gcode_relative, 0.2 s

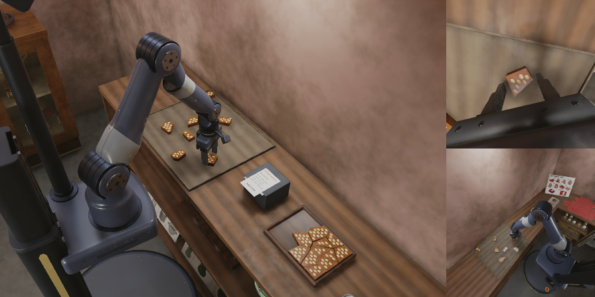R 457 124 37, 0 0 -100, -83 -55 1, 62. Base. Camera -34 -854 1130, 35 63 -69, 87 -49 0

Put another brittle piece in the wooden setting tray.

G91 G1 X-0.3 Y0.0 Z-3.5
